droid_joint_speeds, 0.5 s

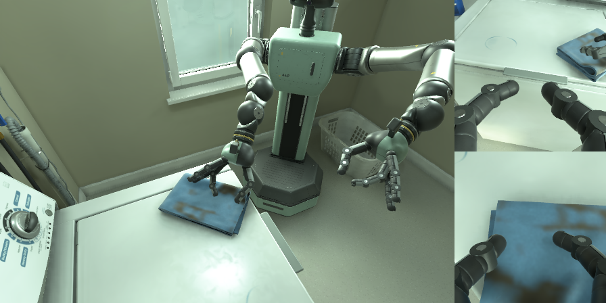R joints 109 -8 -125 27 -48 6 -140, 907 -49 984, 79 -1 -61, 8 -99 12, 46, tips 0 -33 145, 23 103 129, 0 30 147, -23 102 130. L joints 126 42 -130 72 -9 25 -158, 827 235 1087, 73 -57 -38, -62 -79 0, 22, tips 0 20 145, 23 -103 129, 0 -19 147, -23 -101 131. Torso joints 539. Camera 1307 128 1537, -68 -29 -67, -37 93 -3

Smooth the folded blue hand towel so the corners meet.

[0.02, -0.16, -0.12, -0.29, -0.42, 0.48, 0.16, 0.65, 0.000, 0.000, 0.000, 0.000, 0.000, 0.000, 0.000, 0.000, 0.000, 0.000, 0.000, 0.000, 0.00, -0.01, 0.00, 0.00, 0.00, 0.00, 0.00, 0.83, 0.000, 0.000, 0.000, 0.000, 0.000, 0.000, 0.000, 0.000, 0.000, 0.000, 0.000, 0.000, 0.001]
